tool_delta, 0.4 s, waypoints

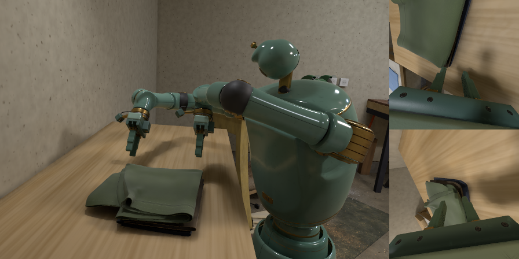R -201 337 909, -8 75 -66, 9 67 74, 37. L 33 333 906, -6 87 -48, 10 49 87, 37. Base. Camera 1231, 1 27 96, 100 -6 0

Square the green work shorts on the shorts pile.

R500499496500500500500 L500500496 B500500500
